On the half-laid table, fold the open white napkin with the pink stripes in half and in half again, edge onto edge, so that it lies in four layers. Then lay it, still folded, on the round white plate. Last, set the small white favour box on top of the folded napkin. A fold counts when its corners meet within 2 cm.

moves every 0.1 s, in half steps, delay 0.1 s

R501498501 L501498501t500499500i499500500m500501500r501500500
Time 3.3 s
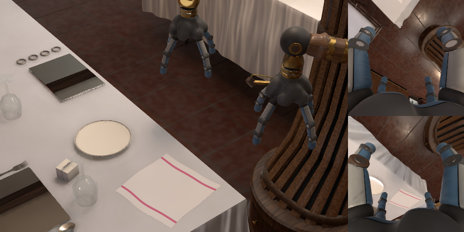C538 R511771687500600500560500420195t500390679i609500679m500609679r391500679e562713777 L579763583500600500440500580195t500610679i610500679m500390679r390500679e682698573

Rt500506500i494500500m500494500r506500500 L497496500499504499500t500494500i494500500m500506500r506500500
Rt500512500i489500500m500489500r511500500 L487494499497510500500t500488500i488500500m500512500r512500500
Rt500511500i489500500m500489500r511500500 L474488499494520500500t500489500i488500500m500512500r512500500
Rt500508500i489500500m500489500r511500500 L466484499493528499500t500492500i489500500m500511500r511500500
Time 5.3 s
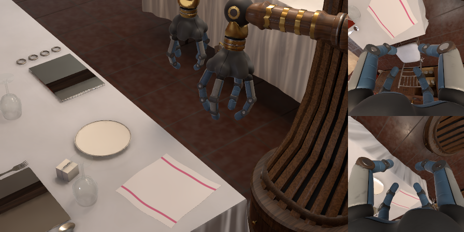C538 R511771687500600500560500420081t500444679i545500679m500545679r455500679e562713777 L531743577486595472552531579080t500555679i545500679m500455679r455500679e637665555

Rt500502499i497500499m500497499r503500499 L452478497492538500500t500497499i495500499m500505499r505500499e466466499
Rt500505498i488500496m500488496r512500496 L452478494489538501500t500492497i484500495m500516495r515500495e467466500
Rt500503500i499500500m500499500r501500500 L456478496490536499500t500498500i499500500m500501500r501500500e469470502
Ri502500501m500502501r498500501 L460478497492534500500t500492498i493500497m500507497r507500497e475472501
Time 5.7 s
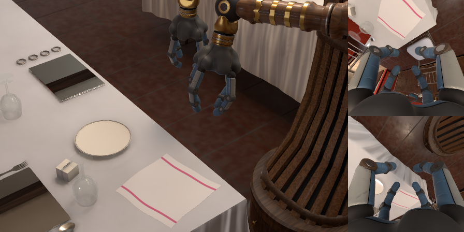C538 R511771687500600500560500420065t500453678i538500677m500538677r462500677e562713777 L520739576478593470573536558059t500544678i535500677m500465677r465500677e629657554

Rt500503501 L469484496493528502500t500501501i508500502m500492502r492500502
Rt500502499i497500499m500497499r503500499 L476488497494520500500t500500501
Rt500508497i487500495m500487495r513500495 L486490498497512500500
Rt500501500i501500500m500501500r499500500
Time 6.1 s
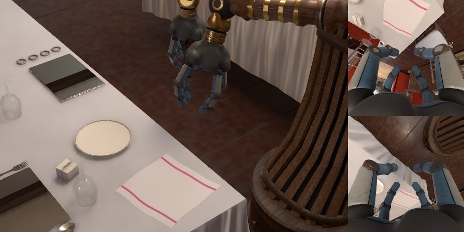C538 R511771687500600500560500420063t500457678i539500678m500539678r461500678e562713777 L512736576473591470583538541064t500543679i541500678m500459678r459500678e625652554

hold
hold
Rt500499501i504500501m500504501r496500501
hold
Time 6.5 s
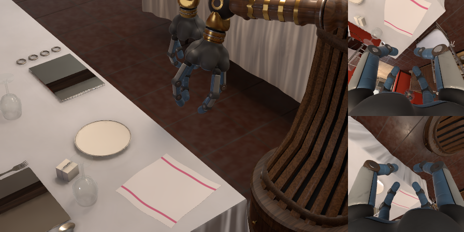C538 R511771687500600500560500420064t500458679i541500678m500541678r459500678e562713777 L512735576473591470583538540065t500543679i542500679m500458679r458500678e625651554

hold
R504496501 L506498500
L507498501
R504498501
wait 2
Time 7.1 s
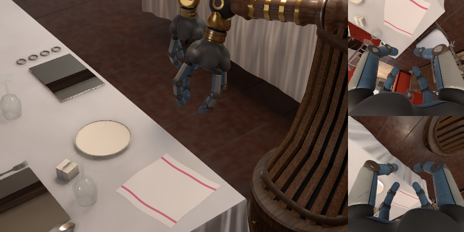C538 R511771687500600500560500420065t500458679i542500678m500542678r458500678e562713778 L513735576472591470583538541065t500543679i542500679m500458679r458500678e625651554

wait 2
R503500500500502500500
R504502501499504499500
R504502501497506500500
R504504501497508500500
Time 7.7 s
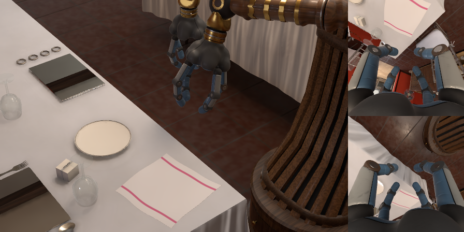C538 R511771687501600500558499419065t500458679i542500678m500542678r458500678e563713777 L512735576473591470583538541065t500543679i542500679m500458679r458500678e625651554

R506506502497510500500
R506508502497512500500e506504500
R507508501496514499500e506504500
R507508501494516498500e511506497
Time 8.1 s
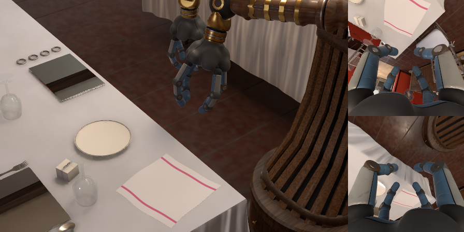C538 R512773687501600497552497415065t500458679i542500678m500542678r458500678e565714778 L513735576473591470583538541065t500543679i542500679m500458679r458500678e625651554

R507508501494518498500e517508493
R507510498494518498500e519508493
R507510498494520498500e519508493
R507512498494524498500e521508495
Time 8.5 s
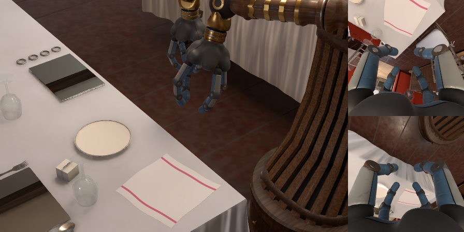C538 R513775687502600493540493409065t500458679i542500678m500542678r458500678e569716778 L512735576473591470583538541065t500543679i542500679m500458679r458500678e625651554

R507512495491526498500e524510494
R505510494491526498500
R505510494491526498500
R504510493490528496500
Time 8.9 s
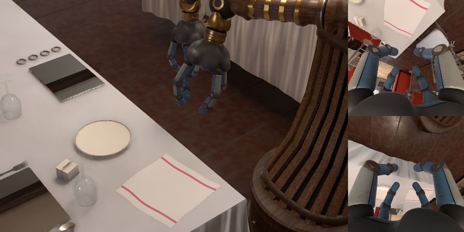C538 R514778686502599487522487403065t500458679i542500678m500542678r458500678e575718778 L512735576473591470583538541065t500543679i542500679m500458679r458500678e625651554

R502508491490532496500
R501506490490532496500
R501506487488532495500
R496506486488534495500
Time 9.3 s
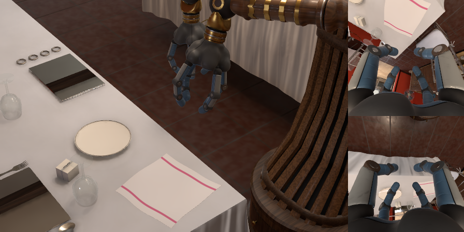C538 R514780683501598479498479402065t500458679i542500678m500542678r458500678e582720776 L512735576473591470583538541065t500543679i542500679m500458679r458500678e625651554

R493502483488536495500
R491500484487538494500
R486498482486538495500
R485494481484538497500e527510473
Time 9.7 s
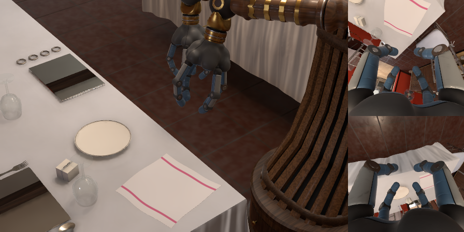C538 R512781679498595470470471409065t500458679i542500678m500542678r458500678e589722773 L512735576473591470583538541065t500543679i542500679m500458679r458500678e625651554

R483492480484538494500e526510467
R479490479484538494500e522510463
R480490474484534494500e522510460
R487492467486528495500e519510455
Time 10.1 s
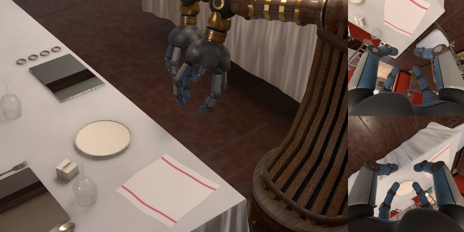C538 R507779674492591460443463427065t500458679i542500678m500542678r458500678e594724767 L513735576473591470583538541065t500543679i542500679m500458679r458500678e625651554

R497494455487518497500e515510450
R512496438491504498500e511508443
R522494424493492499500e505508435
R527490412496484502500e502506429
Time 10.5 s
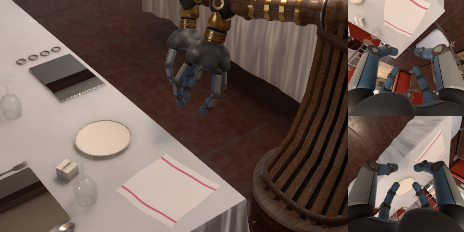C538 R506778664490587452433459439065t500458679i542500678m500542678r458500678e598726758 L512735576473591470583538541065t500543679i542500679m500458679r458500678e625651554

R526486411496482504500e496504427
R517478411495480506500
R511472416496480507500
R507466417498480509500
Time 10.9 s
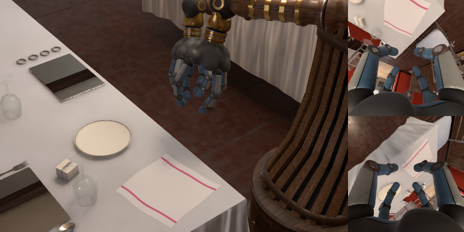C538 R511775643494585448442454432065t500458679i542500678m500542678r458500678e597727744 L513735575473591470583538541065t500543679i542500679m500458679r458500678e625651554

R497462422498480511500e473492434
R490460427499480513500e467490438
R480452429499480516500e458488439
R476450436499480516500e456486445
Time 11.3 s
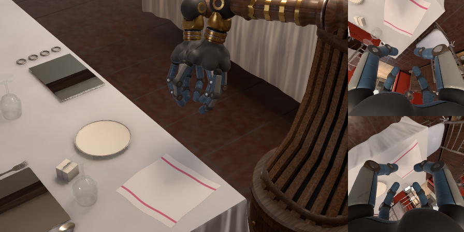C538 R510768626496584446457450425065t500458679i542500678m500542678r458500678e593726730 L513735576472591470583538541065t500543679i542500679m500458679r458500678e625651554

R476452446501480517500e456484453
R474452450502482518500e454484456
R473452455502480518500e452482460
R474454460505478518500e450480463
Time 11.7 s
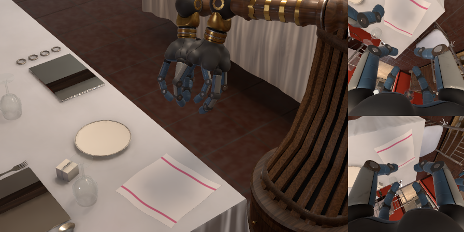C538 R504757612493584446476446419065t500458679i542500678m500542678r458500678e584723720 L513735575472591470583538541065t500543679i542500679m500458679r458500678e625651554

R477456466507478519500e449478468
R477458472508478521500e450480475
R473462479510478519500e451478477
R474466485510478519500e451478480
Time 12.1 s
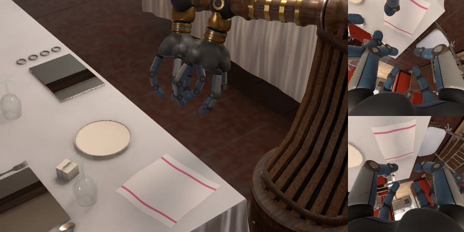C538 R498748604489586449499449414065t500458679i542500678m500542678r458500678e573719714 L513735575472591470583538541065t500543679i542500679m500458679r458500678e625651554

R472468489510480519500e452478484
R470472495511482518500e453478487
R470474500512484516500e453476490
R470478503512484516500e456478493
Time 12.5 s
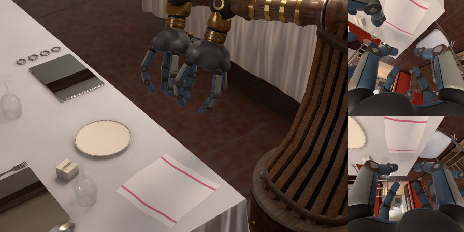C538 R492742601485588455519458411065t500458679i542500678m500542678r458500678e564714711 L513735575472591470583538541065t500543679i542500679m500458679r458500678e625651554

R471480506512486516500e459478495
R474482509514486515500e460480497
R478486510512488513500e463480499
R481488510509490511500e467482500
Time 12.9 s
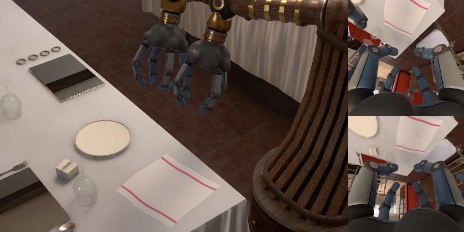C538 R485738602479590462534470411065t500458679i542500678m500542678r458500678e555710711 L513735575472591470583538541065t500543679i542500679m500458679r458500678e626651554

R484490509509490508500e470484500
R489492509509490508500e474486499
R493496507507492507500e479488500
R496496507506494505500e480488501
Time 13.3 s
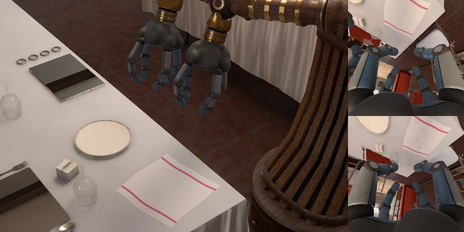C538 R481736604475591466543480412065t500458679i542500678m500542678r458500678e550708712 L513735576473591470583538541065t500543679i542500679m500458679r458500678e626651554

R500496506504496504500e483490498
R500498506503496503500e486490498
R499500504504496501500e487492497
Re490492496
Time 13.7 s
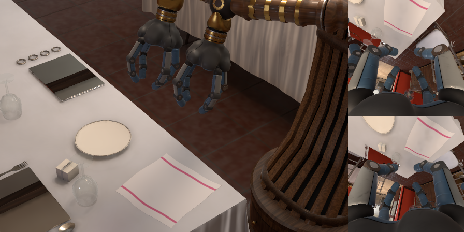C538 R480736605473591469547485413065t500458679i542500678m500542678r458500678e547707713 L513735575472591470583538541065t500543679i542500679m500458679r458500678e626651554

hold
hold
hold
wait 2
R502496504
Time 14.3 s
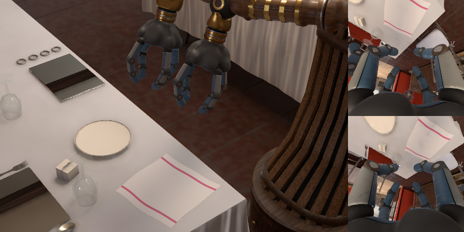C538 R479736605473591470548486414065t500458679i542500678m500542678r458500678e547706713 L513735576472591470583538541065t500543679i542500679m500458679r458500678e626651554

hold
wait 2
R500500503 L501500501
R500506503e494502498 L501504501e493504502
R501514501e494512498 L501512501e493512502
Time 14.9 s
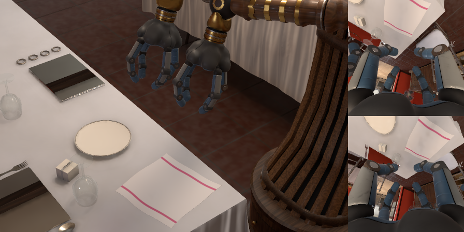C538 R479736605473592470548486414065t500458679i542500678m500542678r458500678e547706713 L513736575472591470583538541065t500543679i542500679m500458679r458500678e626651554

R501520501e496520496 L500520503e495524503
R501526501e496526496 L501528501e495532503
R501534501e496532496 L503536503e495538503
R501542501e497538497 L503542503e496544504
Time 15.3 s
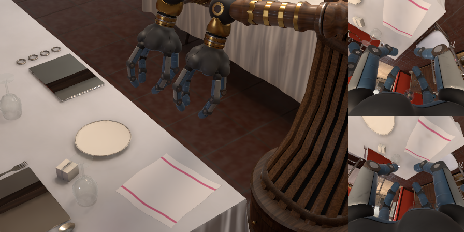C538 R479741605473592470548486414065t500458679i542500678m500542678r458500678e546711713 L512740575473591470583538541065t500543679i542500679m500458679r458500678e625656554

R502548504e499540499 L503548503e495550506
R502548504e499540499 L501548501e495548506
R501544501e497538497 L501544501e495546506
R501538501e496536496 L501538501e495542503
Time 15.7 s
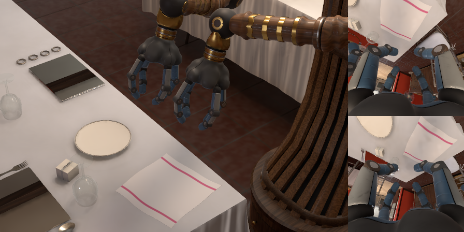C538 R479751605473592470548486414065t500458679i542500678m500542678r458500678e547721713 L513751575473591470583538541065t500543679i542500679m500458679r458500678e625666554

R503538503e496536496 L501536501e495542503
R503538503e497536497 L501538501e495542503
R501536501e496536496 L503536503e495540503
R501538501e496536496 L503538503e495542503
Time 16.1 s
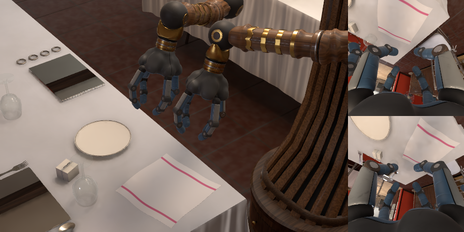C538 R479761605473592470548486413065t500458679i542500678m500542678r458500678e547730713 L513760575473591470583538541065t500543679i542500679m500458679r458500678e625675554

R501538501e496536496 L501538501e495542503
R500540503e497536497 L500540503e495544503
R500538503e497536497 L500536503e495542503
R503536503e496536496 L501536501e495540503
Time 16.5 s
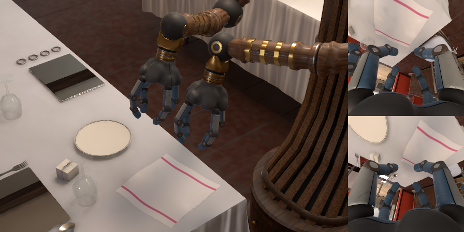C538 R479770605473591470548486414065t500458679i542500678m500542678r458500678e547739713 L513769575473591470583538541065t500543679i542500679m500458679r458500678e625684554

R503538503e496536496 L501538501e495542503
R501538501e496536496 L501538501e496542504
R501536501e496536496 L501536501e495540503
R501538501e496536496 L501538501e495542503
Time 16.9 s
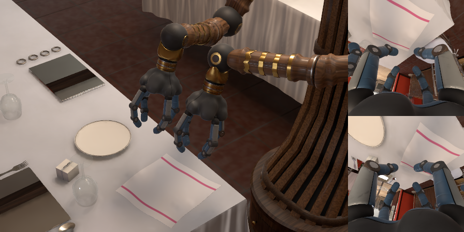C538 R479779605473592470548486413065t500458679i542500678m500542678r458500678e547747713 L512778576473591470583538541065t500543679i542500679m500458679r458500678e625693554

R501538501e496536496 L503538503e496542504
R501536501e496536496 L503536503e496540502
R500538503e497538497 L501540501e495542503
R500540503e497538497 L501542501e496546504
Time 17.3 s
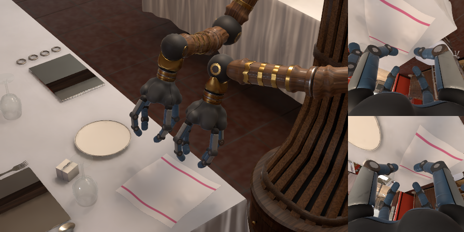C538 R479787605473592470548486413065t500458679i542500678m500542678r458500678e547756713 L513787576473591470583538541065t500543679i542500679m500458679r458500678e625702554

R501540501e497536497 L501538501e496544504
R501538501e497536497 L501536501e495540503
R501534501e496536496 L501534501e495540503
R501538501e497538497 L501538501e495542503
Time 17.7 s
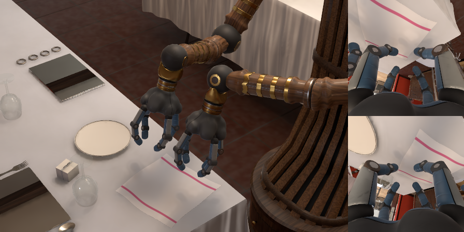C538 R479796605473591470548486414065t500458679i542500678m500542678r458500678e547765713 L513796575473591470583538541065t500543679i542500679m500458679r458500678e625711554

R501538501e496538499 L501538501e495542503
R501538501e496538499 L500538503e495542503
R501538501e497538497 L500538503e495542503
R501536501e497538497 L501536501e496542502
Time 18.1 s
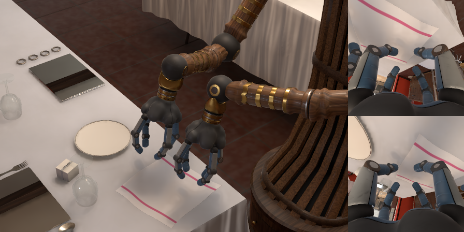C538 R479805605473591470548486414065t500458679i542500678m500542678r458500678e547774713 L513805575473591470583538541065t500543679i542500679m500458679r458500678e625720554

R500528503e493536496 L501530501e497538500
R500520503e493526496 L501520501e496528502
R501512501e496514496 L501512501e496518502
R501504501
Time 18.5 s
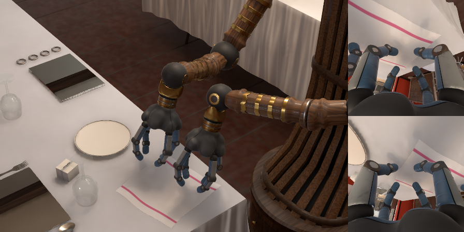C538 R479812605473592470548486413065t500458679i542500678m500542678r458500678e546783713 L512812575472591470583538541065t500543679i542500679m500458679r458500678e625727554

L503502503
hold
hold
hold
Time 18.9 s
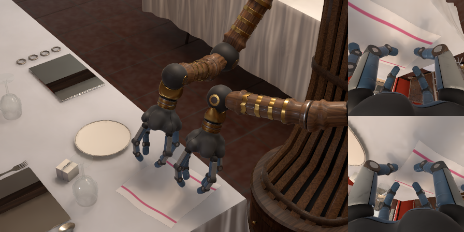C538 R479813605473592470548486413065t500458679i542500678m500542678r458500678e546783713 L513813576472591470583538541065t500543679i542500679m500458679r458500678e625728554

hold
R501502501 L501502501
R501506501 L501506501
R501508501 L500508503
R501508501 L500508503
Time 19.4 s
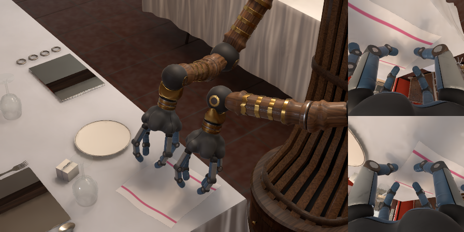C538 R479814605473592470548486413065t500458679i542500678m500542678r458500678e546784713 L513814575473591470583538541065t500543679i542500679m500458679r458500678e625729554

R503510503500500503500 L501508501
R503510503 L501508501
R503508503 L501508501
R501508501 L501508501
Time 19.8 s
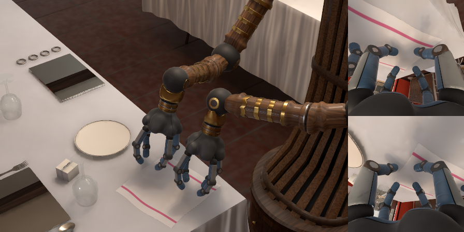C538 R480816605472591470548487413065t500458679i542500678m500542678r458500678e548784713 L513816576473591470583538541065t500543679i542500679m500458679r458500678e625730555

R501510501 L501508501
R501510501 L500510503
R501510501i501500501 L499512501
R500498500 L500498500
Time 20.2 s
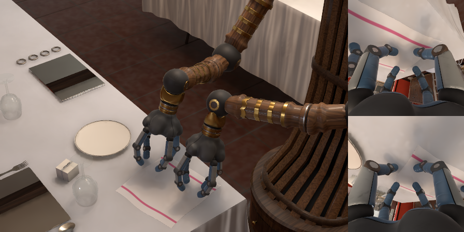C538 R480818606472591470548487414065t500458679i541500678m500542678r458500678e548785714 L513817576473592470583538540063t500540678i542500679m500458679r458500678e625731555

Ri503500502
Ri504500502 Lt500503501
hold
hold
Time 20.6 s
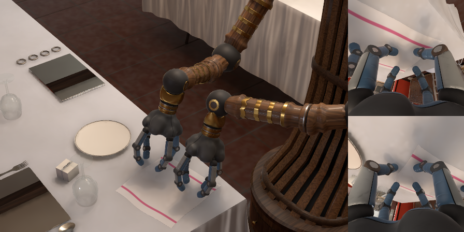C538 R480817605472591470548487413065t500458679i541500679m500542678r458500678e548785713 L513817576473592470583538541064t500541678i542500679m500458679r458500678e625731555

hold
R500502503i504500501 L499502501t500503501
R502504504 L499504501497500500500
R504506504 L500506503
R507506507499500499500 L503508505499502501500
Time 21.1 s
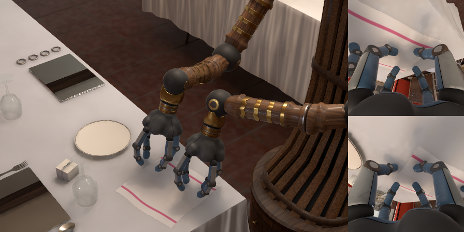C538 R480818606472591470548486413065t500458679i540501678m500542678r458500678e548785714 L513817576473591470583538540064t500541678i542500679m500458679r458500678e625731555

R514504515499504499500i506499502 L508508509499504501500t500504502
R520504523500506500500i508499503 L512506516501506501500
R524502527500508500500i509498503 L515504522501508501500t500507503
R527502527500508500500i510498504 L515504522499508501500t500509503
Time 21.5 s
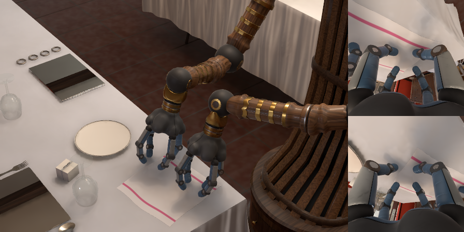C538 R483818609472591470545486412065t500458679i538502677m500542678r458500678e551787716 L514818578472591471585538537060t500538677i542500679m500458679r458500678e626732555

R527502527500508500500i511498504 L517504520499508501500t500510503
R526504528501508501500i512498504 L518504522500508500500t500511504
R527504527503508500500i512497503 L517504520501508499500t500512504e505498497
R527504527501508499500i513497503 L517506520500508500500t500512504e505498497
